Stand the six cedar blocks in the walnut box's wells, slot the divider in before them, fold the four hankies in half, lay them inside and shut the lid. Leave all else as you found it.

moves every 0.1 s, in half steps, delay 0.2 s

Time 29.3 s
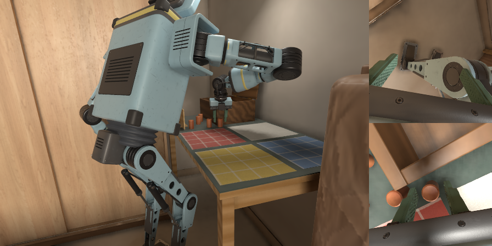C514 R542567507500596527600500498044e593498437 L428656525548587490572454449110e371546498

hold
hold
R501482502
R501464502500500500490
R503456500
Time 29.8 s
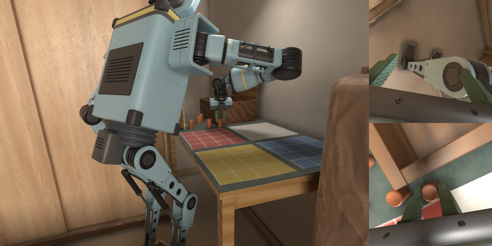C514 R542567507500596527600500498026e593498437 L428656525548587490572454449110e371546498

R506454501
R510442503500502500500
R514432505
R515426507e505454494
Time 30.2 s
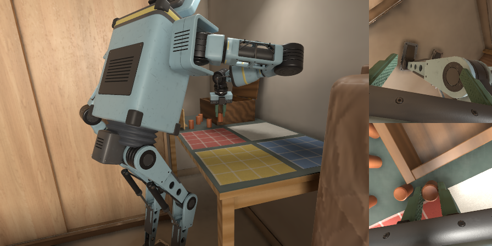C514 R543558507500596528600500498026e594494436 L428656525548587490572454449110e371546498

R513426508e505452496
R516426508
R517428510
R520428520500510500500
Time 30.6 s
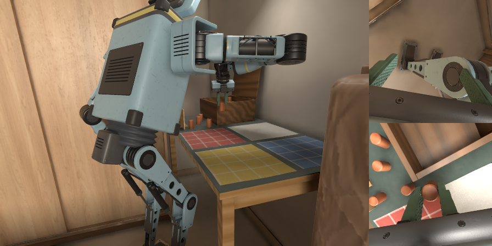C514 R546543509501596528600500497026e595484435 L428656525548587490572454449110e371546498

R522436531500520500500
R522462548500528500500
R523488562500534500500
R524500567500536500500e495488565
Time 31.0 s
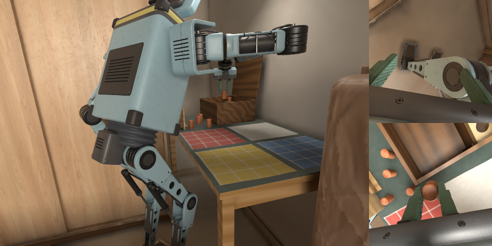C514 R550528513502596528599500490026e595477436 L428656525548587490572454449110e371546498

R523502565499536498500e494488564
R523500562502536499500
R523500562502536499500
R525498561502536499500
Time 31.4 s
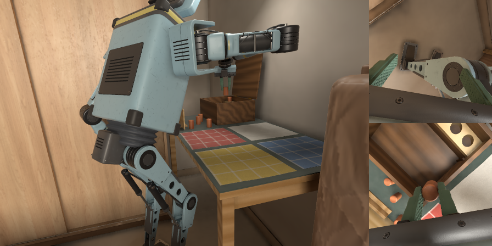C514 R555526526509596525594500465026e595475450 L428656525548587490572454449110e372545498

R525500561500536500500
R525502561500536500500
R525502561500536500500
R523502562502536499500
